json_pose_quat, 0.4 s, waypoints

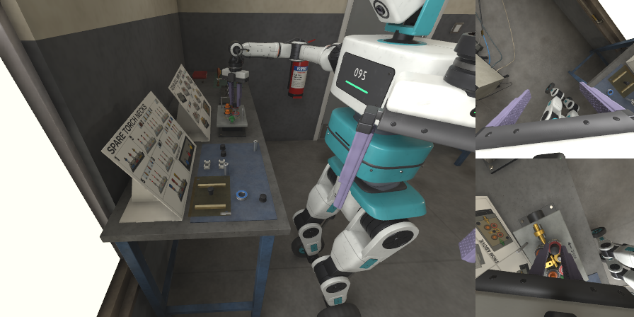R 403 -554 115, 0 0 -100, -79 61 0, 31. L 306 378 323, 0 0 -100, 76 -65 0, 128. Base. Camera 532 523 542, -11 -80 -59, -99 13 1
{"right": {"position": [0.403, -0.554, 0.115], "rotation": [0.002, -0.442, 0.897, 0.000], "gripper": 0.031}, "left": {"position": [0.306, 0.378, 0.323], "rotation": [0.001, -0.909, -0.417, -0.001], "gripper": 0.128}, "base": [0.000, 0.000, 0.000]}

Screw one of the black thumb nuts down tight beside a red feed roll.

{"right": {"position": [0.404, -0.553, 0.115], "rotation": [0.001, -0.768, 0.641, 0.002], "gripper": 0.034}}
